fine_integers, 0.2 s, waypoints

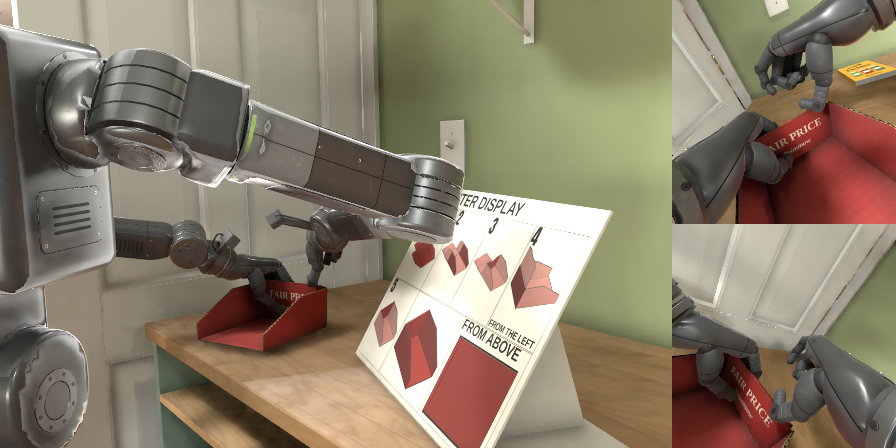R 606 -193 950, 35 31 -88, 87 25 44, 26, tips 16 19 106, 16 77 107, 6 44 75, -10 40 66, -22 39 60. L 584 -143 888, 9 -43 -90, -85 43 -30, 4, tips 16 -40 121, 20 -61 124, 5 -57 124, -12 -62 121, -28 -77 109. Base. Camera -574 -578 1202, 96 27 -13, 27 -96 -3
60640,-19276,95031,17196,23927,7211,2616,1591,1903,10618,1617,7669,10729,617,4368,7464,-969,4047,6618,-2163,3892,5987,58378,-14321,88779,14679,-25346,6539,405,1554,-4006,12127,2023,-6104,12376,470,-5719,12352,-1226,-6232,12071,-2759,-7680,10913,0,0,0

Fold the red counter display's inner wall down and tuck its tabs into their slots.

60715,-19384,94311,17193,23882,7265,2996,1585,1453,10702,1617,7684,10734,618,4370,7417,-956,4065,6576,-2146,3893,5996,58561,-14405,88782,14668,-25385,6685,0,1554,-5306,11627,2023,-5004,12076,470,-5120,12152,-1226,-6221,12091,-2754,-7580,10914,14,18,4
